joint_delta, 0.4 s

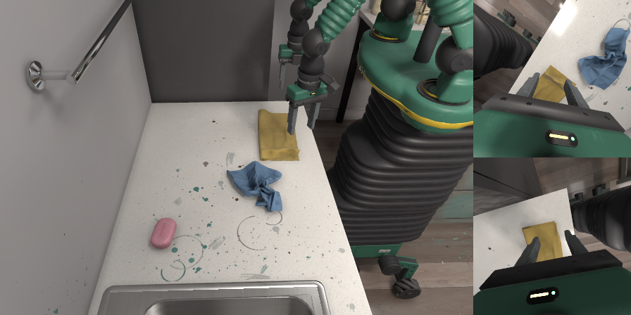R joints -28 27 -13 122 11 32 99, 413 -93 1044, 1 0 -100, -100 3 -1, 60. L joints -26 28 -23 123 20 32 102, 423 159 1044, 1 0 -100, 92 39 1, 60. Torso joints 788. Base. Camera 643 957 1642, -2 -74 -67, -100 3 0

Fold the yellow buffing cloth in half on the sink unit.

R501497499495499510500500 L513497513492482512515500 B500500500
